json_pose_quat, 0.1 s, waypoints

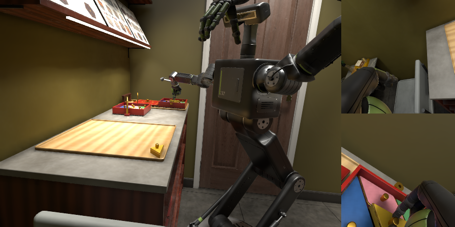R -23 -888 926, -4 -5 -100, -59 -81 6, 2, tips 16 34 124, 16 57 125, 7 45 63, -10 43 56, -22 42 51. L 340 253 1276, 0 0 -100, -100 0 0, 96, tips 15 12 123, 21 -106 124, 4 -106 125, -13 -107 122, -28 -104 102. Base. Camera 705 789 1196, -38 -90 -22, -93 38 4
{"right": {"position": [-0.023, -0.888, 0.926], "rotation": [0.029, 0.950, -0.310, -0.011], "gripper": 0.002, "thumb": [0.016, 0.034, 0.124], "index": [0.016, 0.057, 0.125], "middle": [0.007, 0.045, 0.063], "ring": [-0.010, 0.043, 0.056], "little": [-0.022, 0.042, 0.051]}, "left": {"position": [0.340, 0.253, 1.276], "rotation": [0.000, -0.708, 0.707, -0.001], "gripper": 0.096, "thumb": [0.015, 0.012, 0.123], "index": [0.021, -0.106, 0.124], "middle": [0.004, -0.106, 0.125], "ring": [-0.013, -0.107, 0.122], "little": [-0.028, -0.104, 0.102]}, "base": [0.000, 0.000, 0.000]}

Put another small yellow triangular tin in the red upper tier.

{"right": {"position": [-0.023, -0.889, 0.920], "rotation": [0.028, 0.951, -0.308, -0.007], "gripper": 0.001, "thumb": [0.017, 0.044, 0.120], "index": [0.018, 0.047, 0.122], "middle": [0.007, 0.044, 0.064], "ring": [-0.010, 0.042, 0.056]}, "left": {"position": [0.341, 0.253, 1.276], "rotation": [-0.001, -0.707, 0.707, 0.000]}, "base": [0.001, 0.000, 0.001]}
